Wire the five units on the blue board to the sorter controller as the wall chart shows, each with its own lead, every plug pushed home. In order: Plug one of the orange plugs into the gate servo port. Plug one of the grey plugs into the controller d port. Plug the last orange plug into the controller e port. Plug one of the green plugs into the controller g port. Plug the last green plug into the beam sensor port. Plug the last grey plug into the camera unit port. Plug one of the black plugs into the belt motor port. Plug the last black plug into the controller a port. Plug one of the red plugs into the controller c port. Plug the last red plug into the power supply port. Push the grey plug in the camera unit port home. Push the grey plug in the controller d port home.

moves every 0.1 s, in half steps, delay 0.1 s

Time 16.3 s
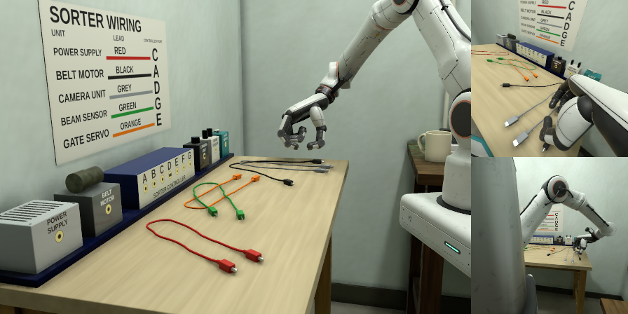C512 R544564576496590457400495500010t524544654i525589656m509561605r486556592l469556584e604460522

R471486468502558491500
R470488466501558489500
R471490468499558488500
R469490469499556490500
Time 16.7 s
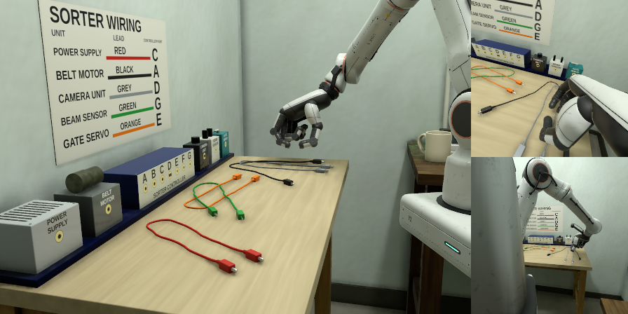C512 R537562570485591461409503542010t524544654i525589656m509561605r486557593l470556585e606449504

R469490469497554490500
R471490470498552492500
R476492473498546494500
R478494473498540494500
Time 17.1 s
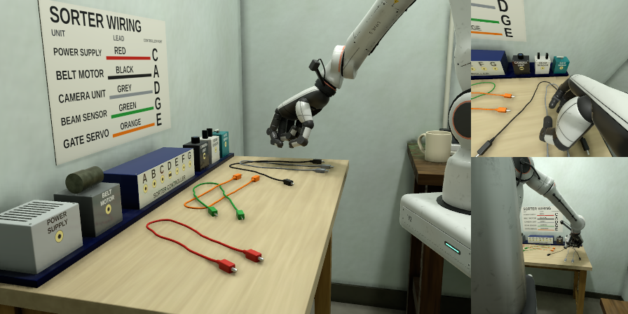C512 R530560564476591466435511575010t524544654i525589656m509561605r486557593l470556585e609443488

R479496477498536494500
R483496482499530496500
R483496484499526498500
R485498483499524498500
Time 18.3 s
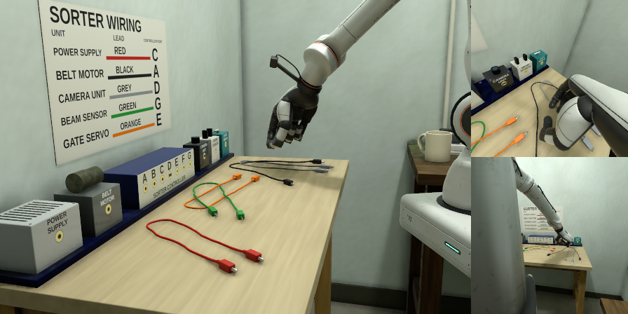C512 R519559555464592483493515599010t524544654i525589656m509561605r486557593l470556585e613441474

R483500482501530498500
R480500478501536498500
R474500474503544497500
R469500469505552497500
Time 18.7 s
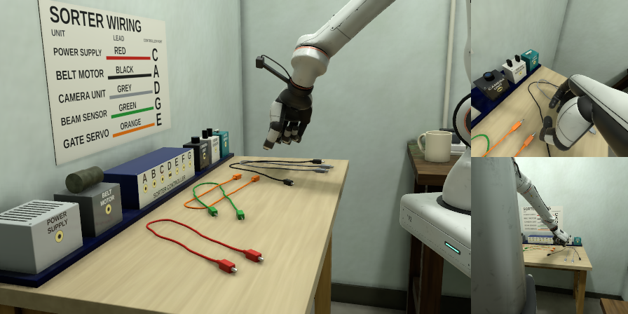C512 R516559552462592493516514598010t524544654i525589656m509561605r486557593l470556585e611441473

R467502468507556494500
R467504468506556492500
R465506468506556490500
R465506468504556491500
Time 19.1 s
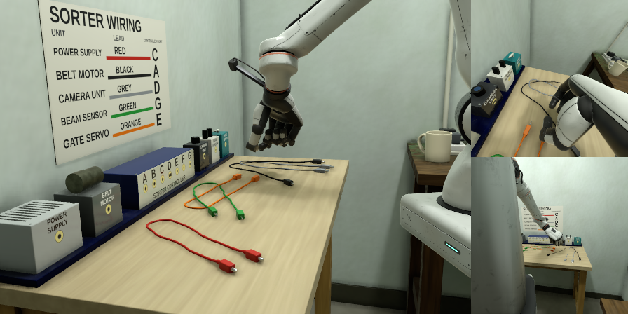C512 R509558546466593514554507584010t524544654i525589656m509561605r486557593l470556585e598443476

R466508472503556489500
R466510474503556489500
R466512474501554489500
R467512478499554490500
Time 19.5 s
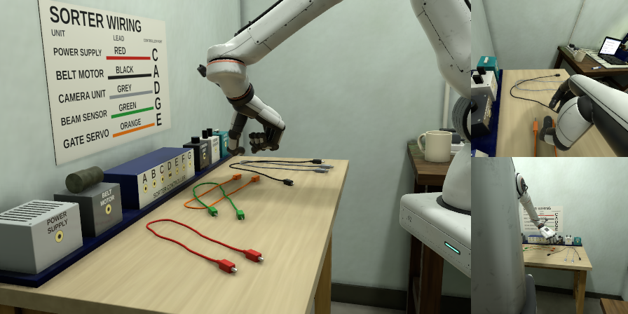C512 R502559541483594530585499552010t524544654i525589656m509561605r486557593l470556585e575452478

R468514480497556490500
R470518481497558490500
R476520488496554493500
R479522491495550497500
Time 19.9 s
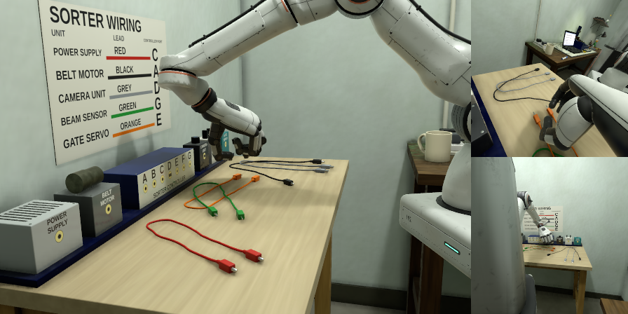C512 R496561536504594534599492512010t524544654i525589656m509561605r486557593l470556585e555469483

R484522496496542499500
R491520498498532501500
R496518501498522501500
R499514502496510501500
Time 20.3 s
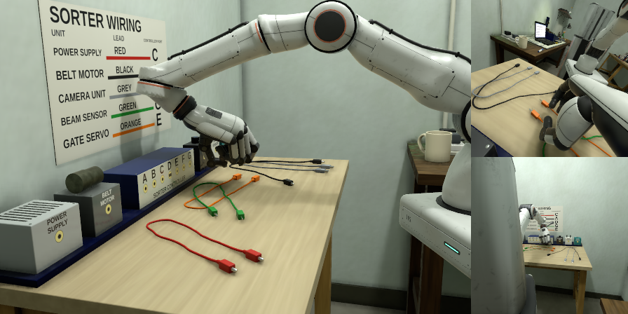C512 R493566535516594530597490479010t524544654i525589656m509561605r486557593l470556585e545484489

R501510502
hold
hold
hold
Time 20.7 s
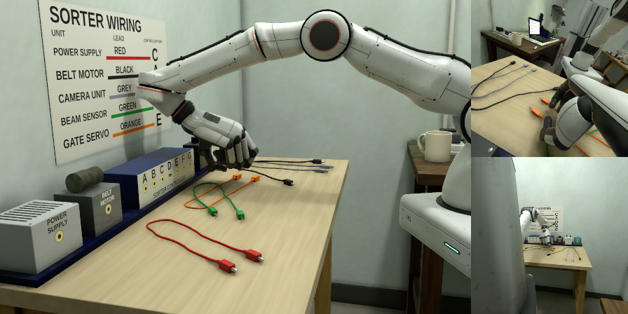C512 R492568535518594528596489475010t524544654i525589656m509561605r486557593l470556585e544487491

hold
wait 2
R502498501
hold
hold
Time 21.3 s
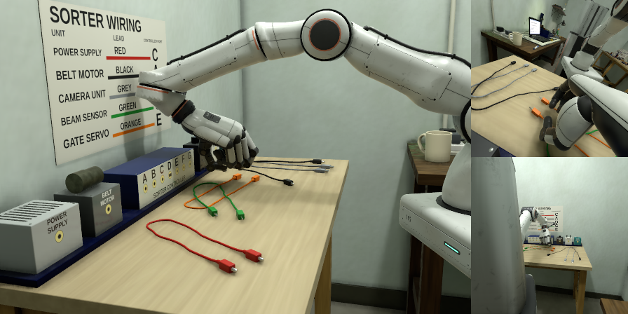C512 R492568535517595527596490475010t524544654i525589656m509561605r486557593l470556585e544487491

hold
R505500509504502499500
R509502518510506497500
R511508526514510496500
R512514528515510496500
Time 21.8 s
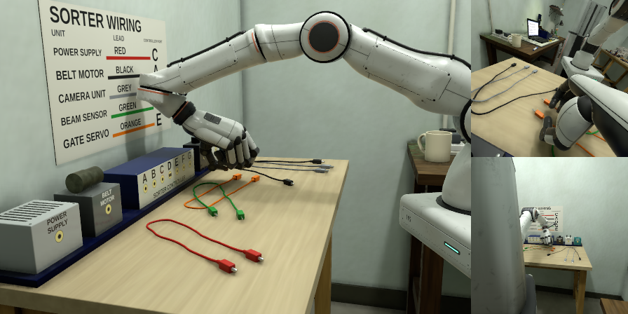C512 R493568538519593531595490472010t524544654i525589656m509561605r486557593l470556585e543488491

R511524524514508496500
R508526514508504498500
R506522507
R502516501
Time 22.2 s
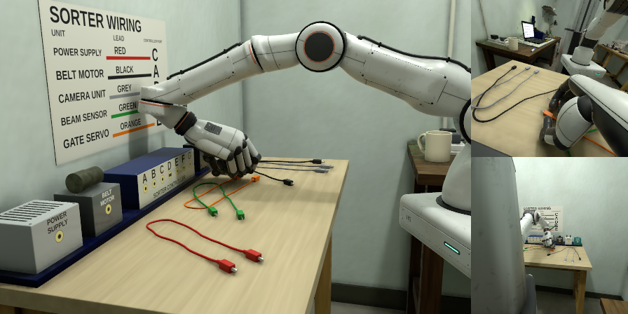C512 R495574543524590537593490466010t524544654i525589656m509561605r486557593l470556585e542493493

R502512499
R502506499
R502504499500500500500
Rt499500501
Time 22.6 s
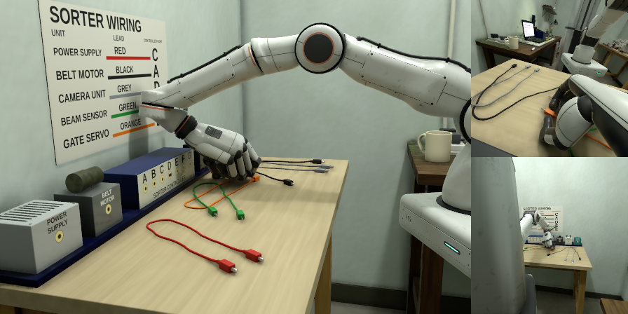C512 R495575543523590538594490466009t525545654i525589656m509561605r486557593l470556585e541494494

Rt499499502
R504504499
Rt499501501i500497500
R504506499t499503501i500495500
hold
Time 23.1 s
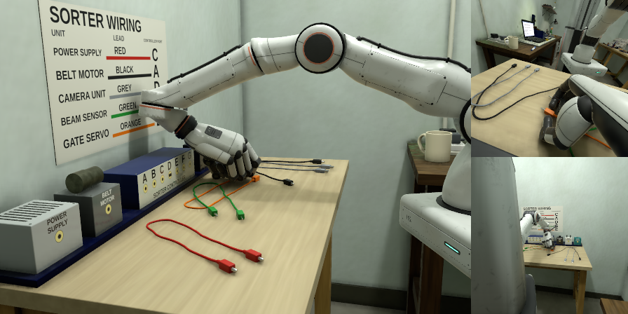C512 R495575543523590538594491466008t525545654i525589656m509561605r486557593l470556585e541493494

Rt499503501i500495500
Rt499502501i501495500
Rt499502501i501495500
Rt499502501i501495500
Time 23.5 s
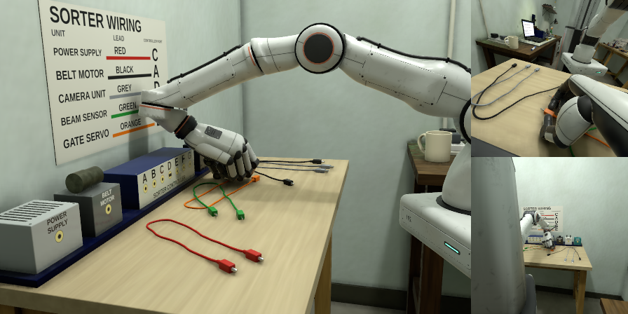C512 R495575543523590538594491466002t525549654i525583657m509561605r486557593l470556585e541494494

Rt499502499i500497498
Rt500509496i502490494m500500496r500501497l500500497
Rt501517492i503484490m500499495r500500496l501500496
Rt501518491i503483490m500500495r500500496l501501496
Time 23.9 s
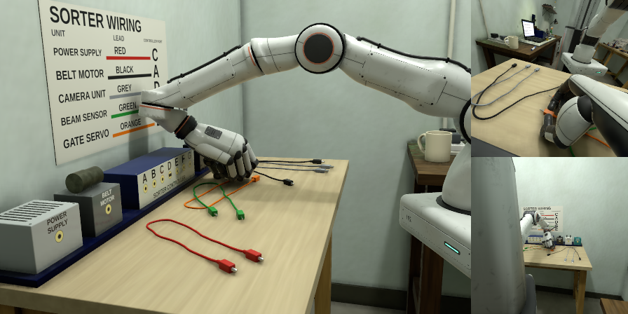C512 R495576543523590538594491466000t526550653i526580656m509561604r486557593l470556584e541494494

Rt502519491i504482490m500500495r500500496l501501496
Rm500500495r500500496
Rm500500496r500501496l500501497
Rm500500496r500501496l500501497
